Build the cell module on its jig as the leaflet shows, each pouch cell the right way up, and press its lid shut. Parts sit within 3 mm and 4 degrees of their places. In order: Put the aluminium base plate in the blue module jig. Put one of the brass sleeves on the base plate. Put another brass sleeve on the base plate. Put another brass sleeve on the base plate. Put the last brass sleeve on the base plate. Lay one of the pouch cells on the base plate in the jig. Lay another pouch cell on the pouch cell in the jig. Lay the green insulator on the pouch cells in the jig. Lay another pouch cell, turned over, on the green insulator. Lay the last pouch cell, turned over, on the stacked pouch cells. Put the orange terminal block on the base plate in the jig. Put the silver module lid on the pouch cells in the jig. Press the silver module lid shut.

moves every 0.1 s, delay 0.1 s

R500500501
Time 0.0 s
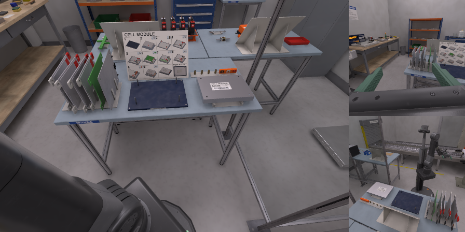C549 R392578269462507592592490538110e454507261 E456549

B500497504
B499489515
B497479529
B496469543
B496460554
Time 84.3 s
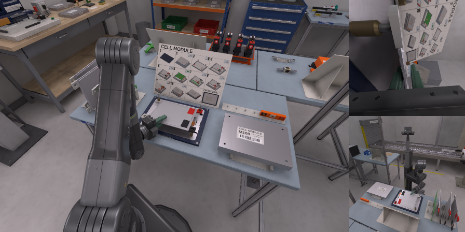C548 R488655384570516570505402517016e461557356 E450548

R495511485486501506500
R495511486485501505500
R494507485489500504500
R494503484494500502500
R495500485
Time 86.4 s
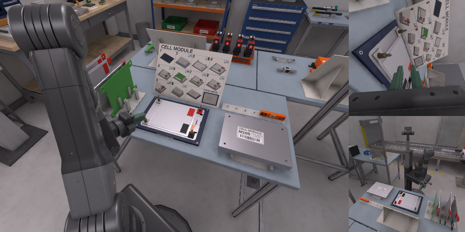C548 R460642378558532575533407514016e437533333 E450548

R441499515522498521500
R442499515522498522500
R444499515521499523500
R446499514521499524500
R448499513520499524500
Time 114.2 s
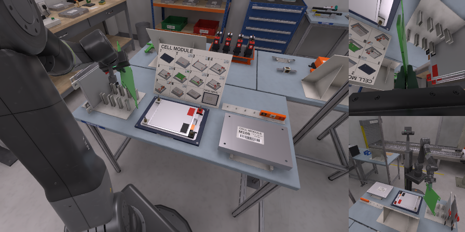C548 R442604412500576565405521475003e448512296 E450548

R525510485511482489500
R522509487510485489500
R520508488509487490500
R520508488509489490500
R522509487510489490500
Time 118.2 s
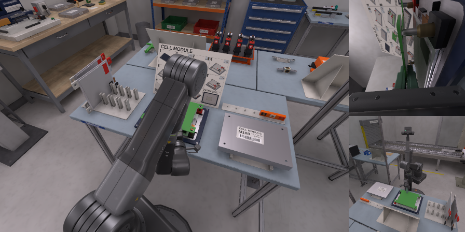C548 R500654378491503600499600497003e507565347 E450548

hold
hold
R500499500
hold
hold
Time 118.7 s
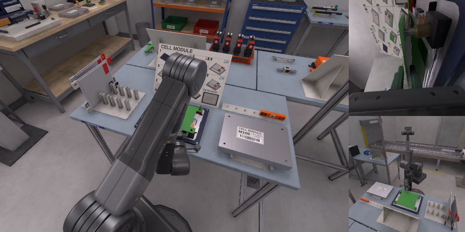C548 R500655379491505599498600495013e507564346 E450548

R498501498497500501500
R497503495491500503500
R496504491487500505500
R495505489485500506500
R495504487486500505500
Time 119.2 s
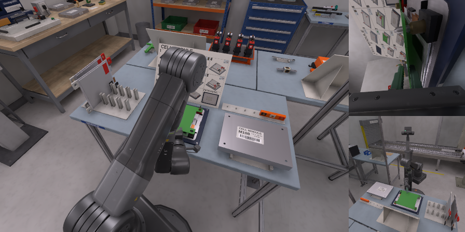C548 R499656376490519598493598481013e505559344 E450548

R494502485491500503500
R494501484495500501500
R494500485
R495499489
R497499494
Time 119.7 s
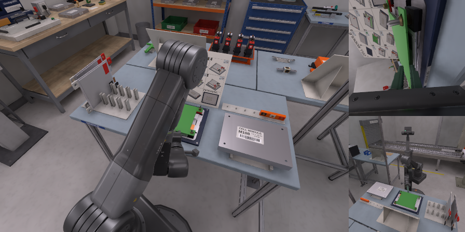C548 R496657369489530595489594469013e504552339 E450548

hold
hold
hold
R499488499
R498474498
R493460498499498498500
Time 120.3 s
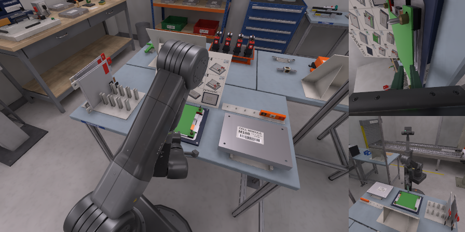C548 R496655368489530595489594469013e504550337 E450548

R486453502497495494500
R469459510494489486500
R452470519490483479503
R443477525489480475500
R440479526490480475500
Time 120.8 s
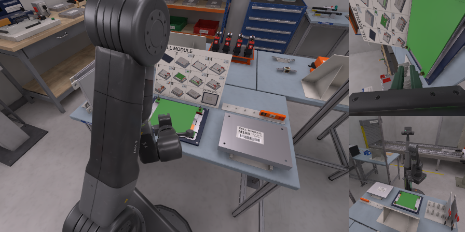C548 R483635372481541589513591461013e478522315 E450548

R441480526491482475500
R442480525492483476500
R444481524493485478500
R447481525493488479500
R450482523493490482500
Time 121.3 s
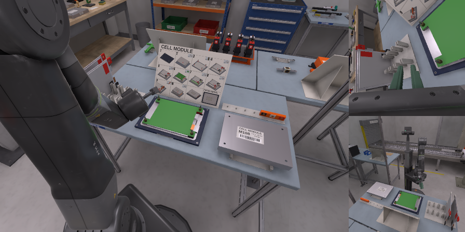C548 R452624387478564574563567461016e454511294 E450548

R453483521493492484503
R454484521492494485500
R453484521491495485504
R452484521490496485500
R452483522490497486505
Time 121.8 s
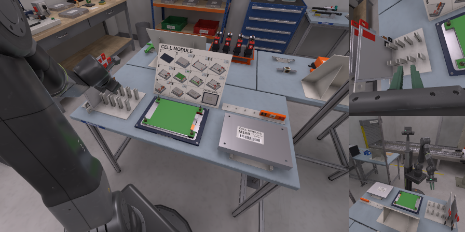C548 R426615399491579561585537464016e445511293 E450548

R452482523490498487500
R453481522490499488500
R454483522490500489500
R456487522491501491500
R463496523494501494500
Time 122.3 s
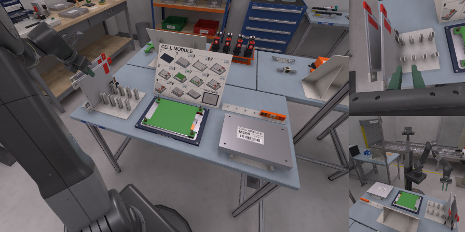C548 R400605412510589545592508462021e428519307 E450548

R472505522497501497500
R482509518498500499500
R490508512
R496504506
R499500501501500500500
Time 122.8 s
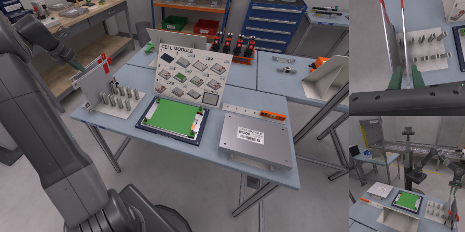C548 R386608422516591538592499461021e416531320 E450548

hold
hold
hold
hold
R502499498
hold
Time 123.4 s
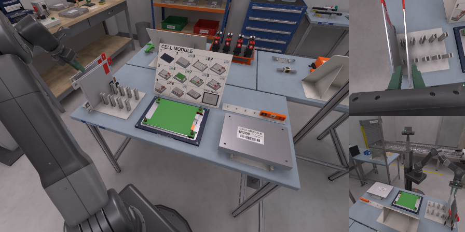C548 R386608423516591539592500461021e416531320 E450548

hold
hold
R503509502
R505519506
R506526510501500501500
R506529511
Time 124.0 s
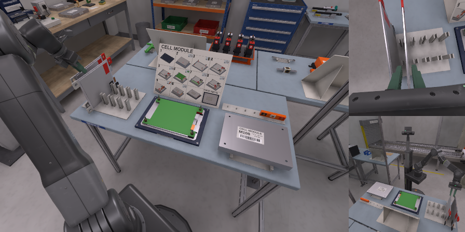C548 R387612424517591539592500461021e416532322 E450548

R506530512
R506529512
R505524509
R503517506
R502508502
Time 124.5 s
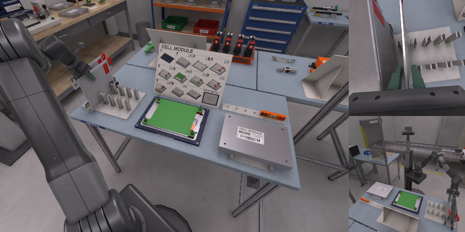C548 R390628431516591539592501461021e414539329 E450548

R501501500
hold
R500499499500500500479
hold
hold
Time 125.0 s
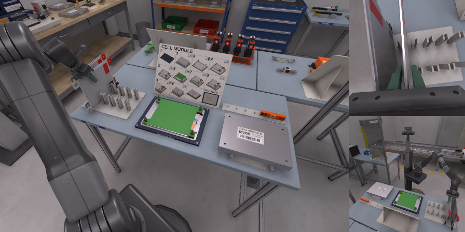C548 R390630432516591539592501461021e414540331 E450548

hold
hold
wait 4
R500488499500500500500
R500476500
R500459501
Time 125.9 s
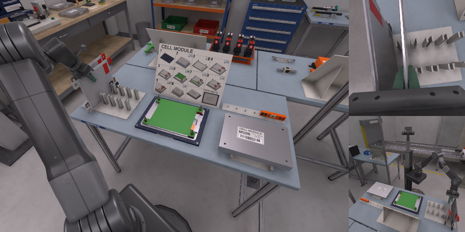C548 R390629431516591538592500461007e414540331 E450548

R501448499
R504440497502503499500
R510442495504508498500
R520458491508516495500
R531476486511523492500
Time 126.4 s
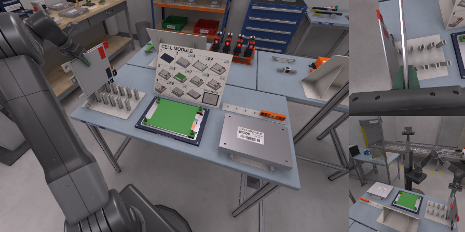C548 R393604431519590538590499456007e417534325 E450548

R535488483513526492500
R537492483515526492500
R537494483517524491500
R538495482519523490500
R538496481521521490500
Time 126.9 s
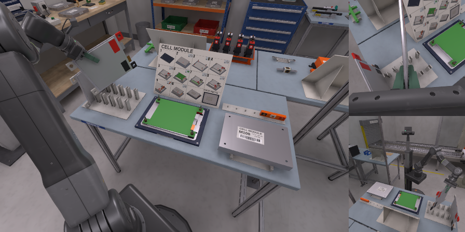C548 R411597424551574543561504421007e420529319 E450548

R539497481522519490500
R539499481524517490500
R540502481526514490500
R541504480527511490500
R541505480527508491500
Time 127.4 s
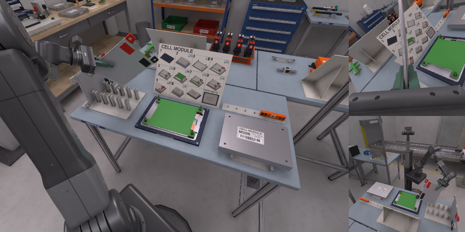C548 R432597415577543547534534412007e424526318 E450548

R540507480527504493500
R539510481526501495500
R539513481525499497500
R538516481524497499500
R538518480523495502500
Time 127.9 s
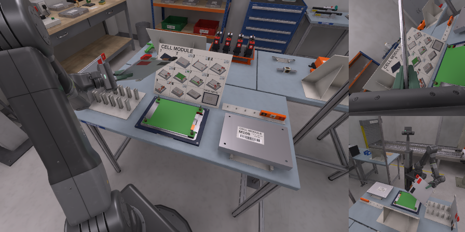C548 R454603405583509555535569437007e430527322 E450548

R538521481522493506500
R538523481521493509500
R538526481520493512500
R537530481519494515500
R537534481518495518500
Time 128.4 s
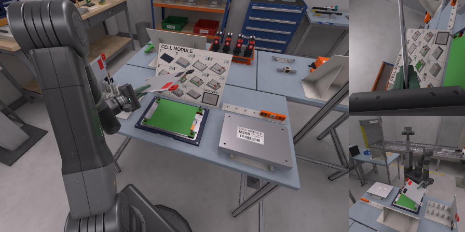C548 R474616396575496566528592474007e443531333 E450548

R531541484515496517500
R525547487512497514500
R515546491508499509500
R507540494505500504500
R502530497
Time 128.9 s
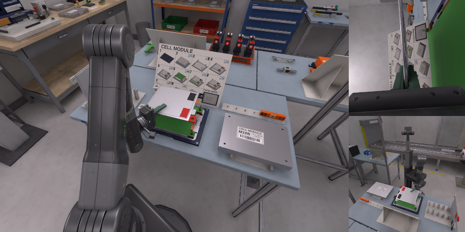C548 R489639389570501571500600498007e460548350 E450548

R501520498
R500508498
hold
R500498499
hold
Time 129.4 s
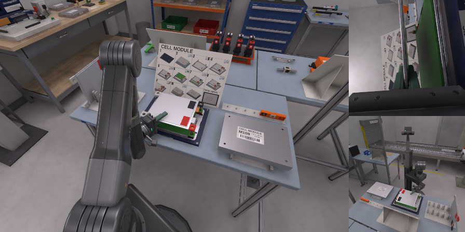C548 R490649388570501571499600499007e461559358 E450548

hold
hold
R500502499500500498500
R500506500498500498500
R500506500497501500500
R500504500496501502510
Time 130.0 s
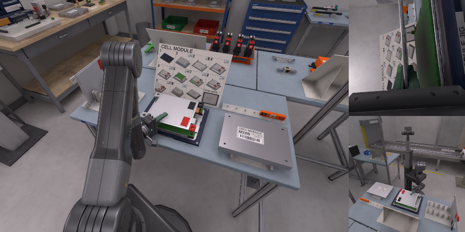C548 R490651388570503571500600497007e462561359 E450548

R499501499497500501509
hold
hold
hold
hold
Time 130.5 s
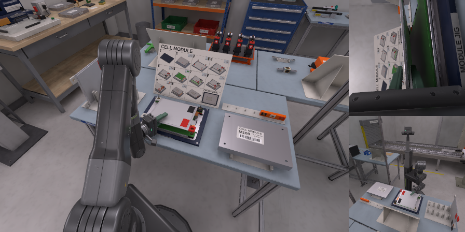C548 R490653388570509571497600491017e461559357 E450548

R500499498
R498500492499500500500
R495501485497500501500
R493501480494500502500
R493503480491500504500
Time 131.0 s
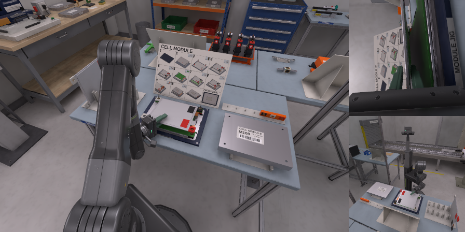C548 R489654386570510570497599489016e460559357 E450548

R493505482489499505500
R494505483488500504500
R494503484492500503500
R494500484
R496499486499500500500
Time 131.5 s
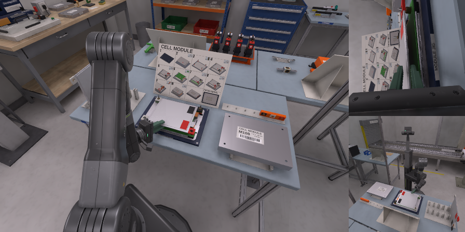C548 R486656377569527567490595472016e457552353 E450548

R496499488
R497499492
hold
hold
hold
